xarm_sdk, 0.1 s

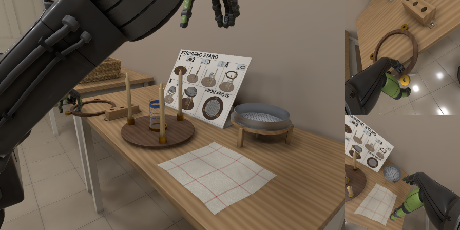R 517 -170 395, 0 0 -100, 100 0 0, 96, tips 15 -12 123, 21 106 124, 4 106 125, -13 107 122, -28 104 102. L 309 511 15, -29 -1 -96, -95 -4 29, 51, tips 15 -13 124, 24 -80 125, 7 -80 125, -10 -40 66, -21 -39 60. Base. Camera 133 -587 395, 53 76 -38, 82 -58 -1
right.set_servo_cartesian([517.4, -170.0, 395.4, -179.9, 0.1, 90.0])
right.set_gripper_position(850)
right.move_thumb(14.9, -11.9, 123.1)
right.move_index(21.1, 105.6, 124.2)
right.move_middle(3.9, 106.2, 125.3)
right.move_ring(-12.6, 106.7, 121.6)
right.move_little(-28.2, 104.3, 102.2)
left.set_servo_cartesian([308.7, 510.6, 14.5, 162.9, 0.2, -87.4])
left.set_gripper_position(455)
left.move_thumb(15.0, -13.4, 124.2)
left.move_index(24.1, -79.7, 125.3)
left.move_middle(6.8, -79.9, 125.1)
left.move_ring(-10.1, -40.5, 66.0)
left.move_little(-21.2, -38.7, 59.6)
base.move(0.0, 0.0, 0.0)

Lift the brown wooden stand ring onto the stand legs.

right.set_servo_cartesian([517.2, -170.1, 395.5, -180.0, 0.1, 90.0])
left.set_servo_cartesian([308.2, 510.7, 13.3, 162.9, 0.2, -87.3])
left.move_thumb(15.0, -13.5, 124.2)
left.move_index(24.2, -79.8, 125.3)
left.move_middle(5.8, -80.8, 125.1)
left.move_ring(-10.1, -40.6, 65.4)
left.move_little(-21.0, -38.6, 59.5)
